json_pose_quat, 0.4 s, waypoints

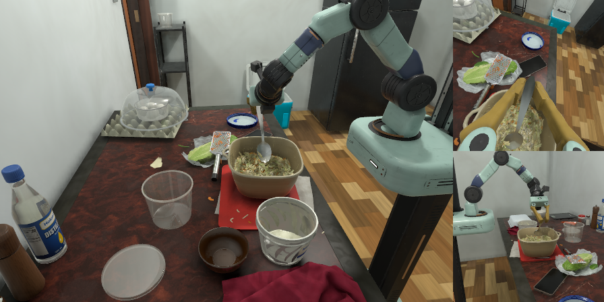R 364 -185 959, 0 -75 -66, -100 0 0, 11. Camera 534 583 1281, -8 -85 -51, -100 10 -1
{"arm": {"position": [0.364, -0.185, 0.959], "rotation": [0.289, 0.644, -0.646, 0.292], "gripper": 0.011}}

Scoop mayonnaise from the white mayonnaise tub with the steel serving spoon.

{"arm": {"gripper": 0.000}}
